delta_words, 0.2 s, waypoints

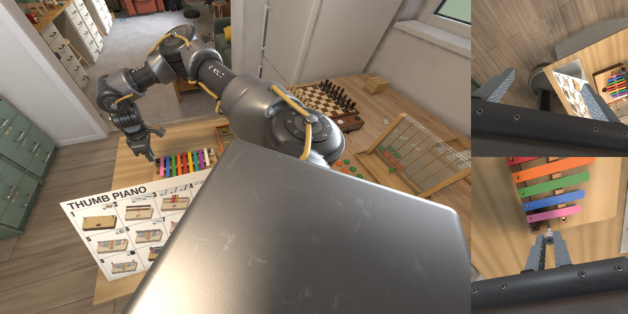R -341 569 448, 0 100 0, 25 0 -97, 15. L -568 217 59, 0 100 0, 41 0 91, 110. Head -66 52. Camera 1466, 0 79 62, 100 0 0

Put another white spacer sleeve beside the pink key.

R down 1 away 1 close 15 L right 0 E501500
